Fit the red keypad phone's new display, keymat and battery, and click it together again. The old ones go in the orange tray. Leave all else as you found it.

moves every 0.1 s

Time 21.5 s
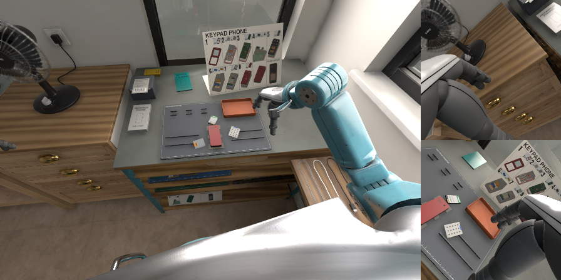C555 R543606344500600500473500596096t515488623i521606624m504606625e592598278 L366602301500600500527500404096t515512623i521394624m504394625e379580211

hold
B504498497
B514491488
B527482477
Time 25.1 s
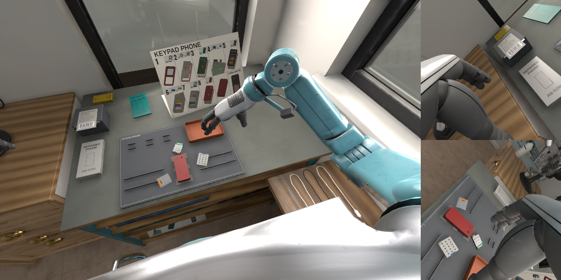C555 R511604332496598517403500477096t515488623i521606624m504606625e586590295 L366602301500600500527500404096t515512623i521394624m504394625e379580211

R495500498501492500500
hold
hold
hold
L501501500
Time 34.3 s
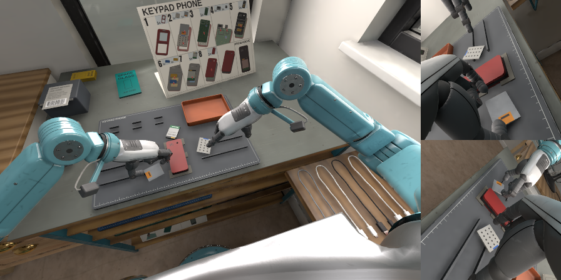C555 R513604321495598518404500472072t515488623i516606624m506543574e597582293 L460615304501600499415500448030t516484607i516422608m506456574e393588242

L500504500
L500505500
L500505501501499501500
L500505501
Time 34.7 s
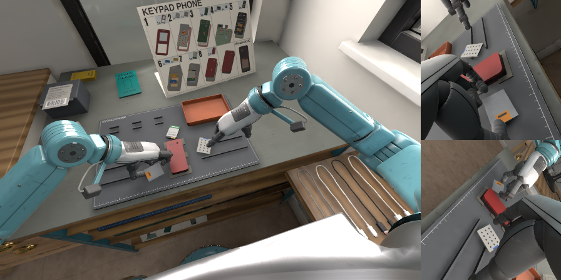C555 R513604321495598518404500472072t515488623i516606624m506543574e597582293 L460617304500600499415500447030t516484607i516422608m506456574e393588242

L500505500500500500500
L499506500
L499506500
L500500500
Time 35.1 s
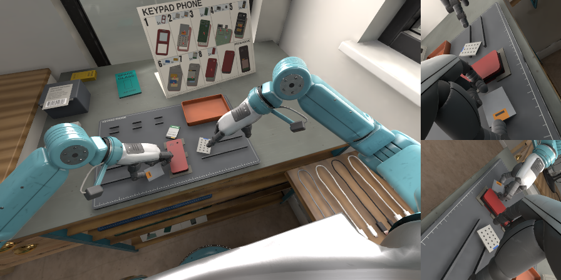C555 R513604321495598518404500472072t515488623i516606624m506543574e597582294 L460618304501600500415501448030t516484607i516422607m506456574e394589241

hold
hold
hold
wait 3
Lt500499500i500501500
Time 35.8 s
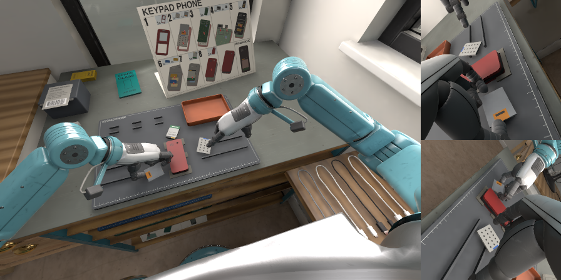C555 R513604321495598518404500472072t515488623i516606624m506543574e597582293 L460618304501600499415500448030t516484607i516422608m506456574e394589241

Lt501495499i501505500
hold
Lt501495500i501505500
Lt500498499i500501499
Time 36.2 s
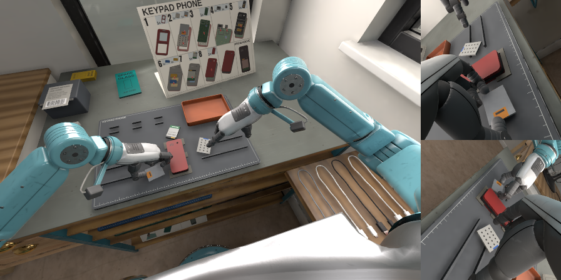C555 R513604321495598518404500472072t515488623i516606624m506543574e597582293 L460618304501600499415500448025t517481607i517425608m506456574e394589241

Lt499496499i500504498m500500497
L500501499t500494499i501505498
Lm500500497
Li501506499m500500497
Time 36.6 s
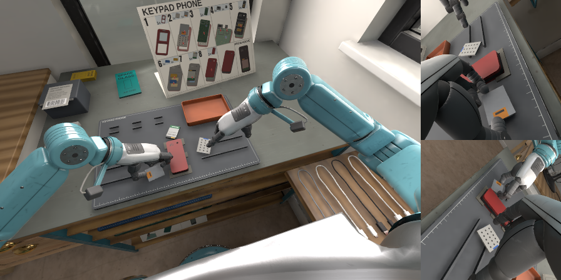C555 R513604321495598518404500472072t515488623i516606624m506543574e597582293 L460618304501600499415500448025t516481607i517425607m506456571e394589241

Lm500500497
Lm500500497
hold
Lm500500497
hold
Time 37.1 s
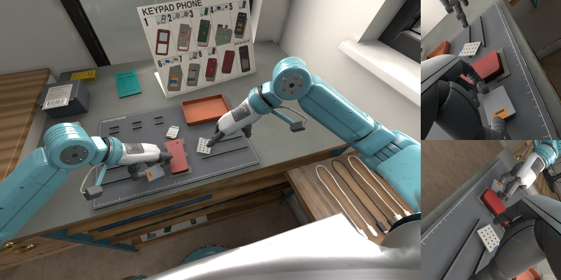C555 R513604321495598518404500472072t515488623i516606624m506543574e597582293 L460618304501600499415500448025t516481607i517425608m506456566e394589241

Lt500494498m500500497
hold
hold
L500497500m500499499
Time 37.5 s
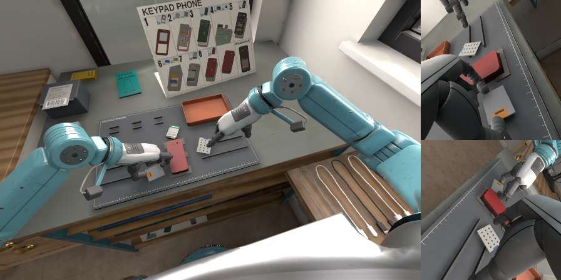C555 R513604321495598518404500472072t515488623i516606624m506543574e597582293 L460618304500600499415500448025t517480606i517425608m506456564e394589241

L499492501500499500500
L495486505499493499500
L489484508498486498500
L483488512497477497500
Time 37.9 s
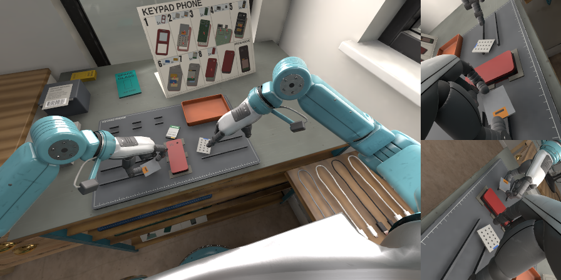C555 R513604321495598518404500472072t515488623i516606624m506543574e597582293 L457613306503600497423500436025t517480606i517425608m506455563e393588242

L478494516496471496500
L476499518496467495500
L475500518497466495500
L475500517498466495500
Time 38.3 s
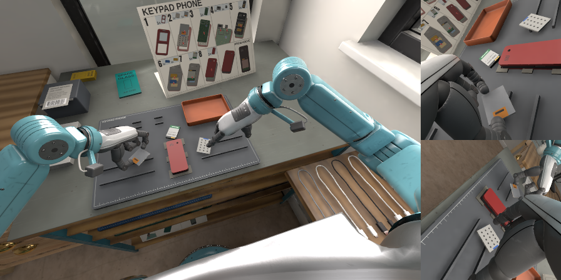C555 R513604321495598518404500472072t515488623i516606624m506543574e597582293 L447612314512599495462500408025t517480606i517425608m506455563e392589239

L475500517499467494500
L476501517500467494500
L476501517500466494500
L477504517501467494500
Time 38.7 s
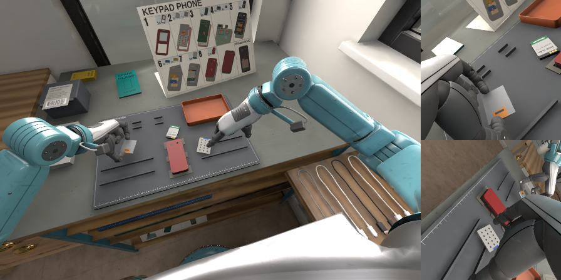C555 R513604321495598518404500472072t515488623i516606624m506543574e597582293 L437612321522597503510501401025t517480606i517425608m506455563e394592236

L479509515501470495500
L486515510501480497500
L493518504501490499500
L498513501
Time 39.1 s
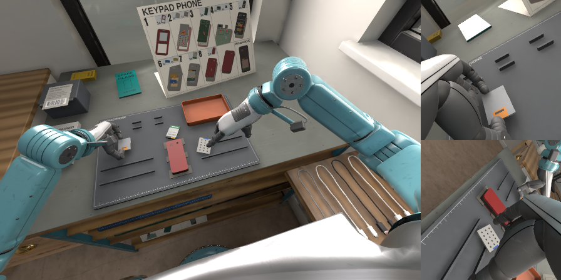C555 R513604321495598518404500472072t515488623i516606624m506543574e597582293 L432618325525596510535501406025t517480606i517425608m506455563e398596235

L500505500500499500500
hold
hold
L500500500
L500502500
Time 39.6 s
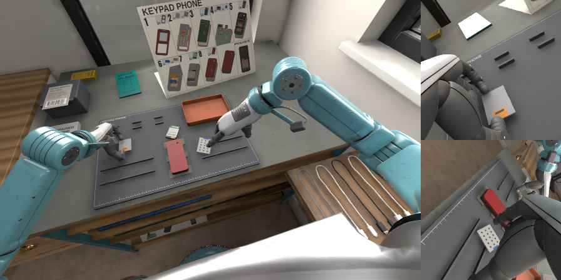C555 R513604321495598518404500472072t515488623i516606624m506543574e597582293 L432619325525596510535501406025t517480606i517425608m506455563e399596234

L500504500
L500505500
L500505500
L500505500
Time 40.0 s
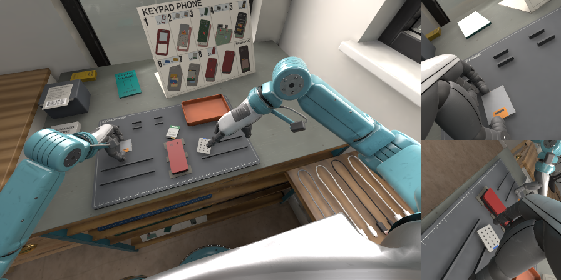C555 R513604321495598518404500472072t515488623i516606624m506543574e597582294 L432620325525596511535502406025t517480606i517425608m506455563e399597234

L500500500
hold
hold
hold
hold
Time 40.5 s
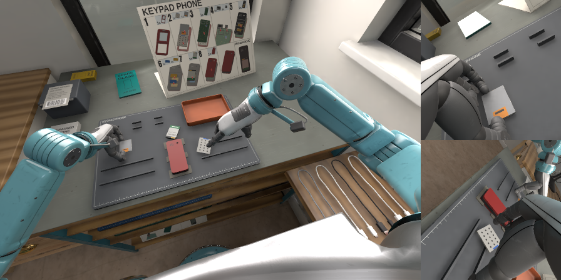C555 R513604321495598518404500472072t515488623i516606624m506543574e597582293 L432620325525596510535501406025t517480606i517425608m506455563e399597234

hold
R488500497t500502500i500499500 Lt500496499
R474500492t500507502i500493502 Lt500498500i500502499
R461500488t500512501i500488501 Lt500501500i500499500
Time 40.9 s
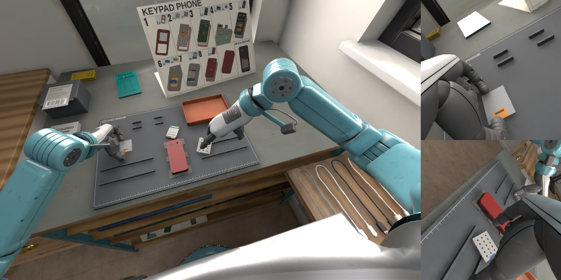C555 R506604319495598517404500472065t515492624i516601625m506543574e592584295 L432620325525596510535501406026t517481607i517425608m506455563e399597234

R452500486t500513500i500485497
R448500484t500511496i500488494 Lt500502500i500497500
R447502484t500509491i500489486 L500498500m500500501
R453510486t500511485i499496492 L502488500500502500500t499502501
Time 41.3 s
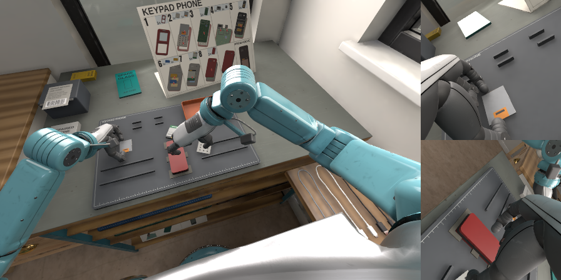C555 R484605313496598517404501472039t516508618i516582615m506543574e573588301 L432619325525596510535501406029t517483606i517422608m506455564e399597234

R463519489t500507489i500497492 L505478500500506499500m500501503
R479523493t500503495i500500499 L514478499501516498500m500501506
R493522497t500503500i501494497m500500499 L524485498501527497500t500501500i499500500m500501507
R500514500t500501498i500498498m500501500 L530493497500533497500m500500506
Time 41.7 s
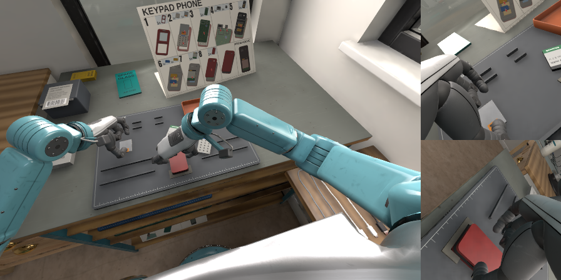C555 R477613310496598517404501472031t516515611i516578611m506543574e565592299 L439611324529596503507501400029t516484607i516422608m506457570e396593237

R501506501t500503499i500497500m500500499 L531498498500535496500m500500504
Rt500507498i500495499m500500497 L531500498499535495500m500500503
Rt500499499i500501499m500500501 L531500498499535495500
Ri500503499 L532500498498535496500
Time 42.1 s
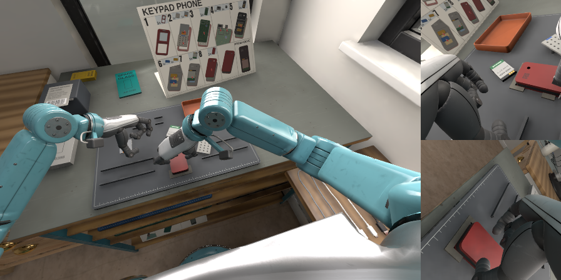C555 R477614310495598518404500472028t516517609i516577609m506544573e566592298 L452611323532594486457501410030t516484607i516422608m506457574e397590244

Rm500500502 L532500497498535497500
L532500498498535497500
L532500498497534497500
L531500498497533497500
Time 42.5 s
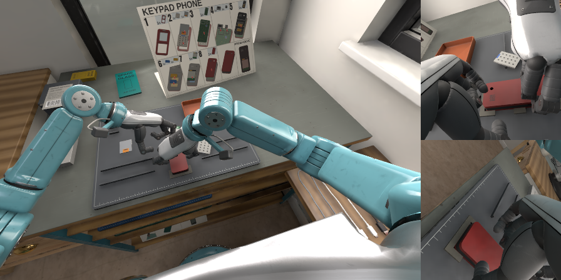C555 R477614310495598518404500472032t516515608i516579609m506544574e566592298 L466611321524592467419500442030t516484607i516422608m506457574e405586259

L529500497497531498500
L523500497498525499500
L516500498499517500500
L508500499499509500500
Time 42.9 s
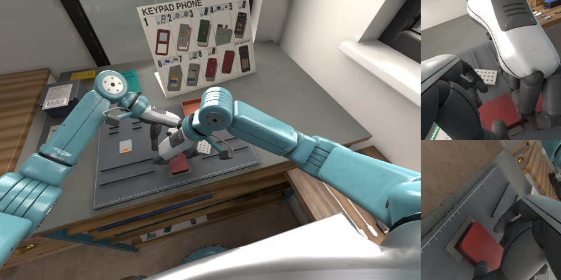C555 R477614310495598518404500472032t516515608i516579609m506544574e566592298 L474611319513590459404500471030t516484607i516422608m506457574e416581270

hold
hold
L500501501t500502501i500499501
R500502500 L500503500
